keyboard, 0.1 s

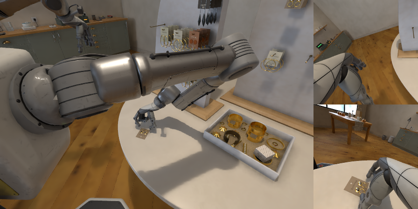R -87 557 570, -13 94 -31, -93 -1 37, 31, tips 14 18 123, 17 83 124, 6 47 80, -11 43 71. L -356 192 778, 0 100 0, -4 0 -100, 104, tips 9 10 133, 25 -112 135, 6 -113 135, -11 -113 131. Camera 584, -2 59 81, 100 4 0

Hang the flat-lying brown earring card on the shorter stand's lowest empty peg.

R> f5
